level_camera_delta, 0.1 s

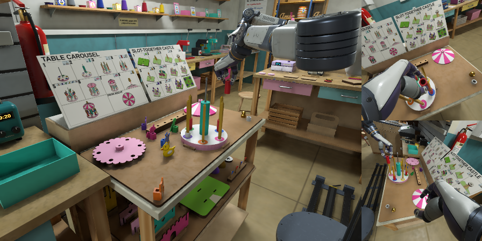R 328 109 1291, 13 92 -36, -93 -1 -36, 21, tips 15 22 124, 15 72 125, 6 43 74, -10 41 66, -21 39 59. L 194 199 879, 23 93 30, 78 1 -62, 9, tips 15 -30 124, 16 -62 125, 7 -45 63, -10 -43 56, -22 -41 51. Base. Camera 471, 0 39 92, 100 0 0

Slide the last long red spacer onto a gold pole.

R500500500500500500499t500500500i500500500m500500500r500500500l500500500 L449489457500500500491t501488497i501511497m500501500r500500500l501501500 B500500500
